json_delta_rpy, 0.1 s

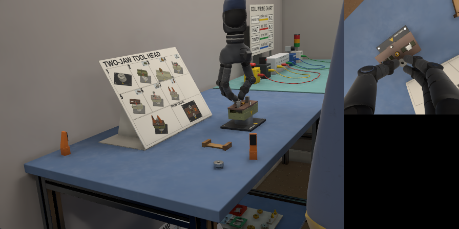R 801 -266 964, 0 0 -100, 23 97 0, 8, tips 0 -17 175, 15 14 176, -15 15 177. Camera -172 577 1233, 83 -50 -25, -53 -85 -7

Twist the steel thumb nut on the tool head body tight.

{"arm": {"position": {"x": -0.1, "y": 0.9, "z": -0.3}, "rotation": {"roll": 0.1, "pitch": 0.0, "yaw": -8.4}, "grip": 0.04}}
